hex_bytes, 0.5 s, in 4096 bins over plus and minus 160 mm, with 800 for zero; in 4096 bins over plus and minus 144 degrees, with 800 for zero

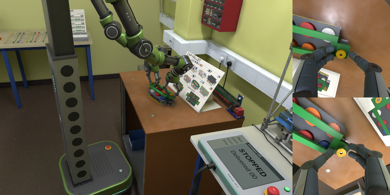R 197 738 1327, 3 100 0, 96 -3 -28, 35, tips 0 -26 146, 12 26 146, -12 25 147. L 77 738 1492, 3 100 -1, -69 3 72, 35, tips 0 27 145, 12 -25 146, -12 -25 146. Base. Camera 826, 2 50 86, 100 -4 0

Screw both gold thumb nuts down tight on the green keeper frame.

7FD7FD7F87FE80F49EB8E80080080080080080080080080080A7F780D8017EF494B93800800800800800800800800800800800800
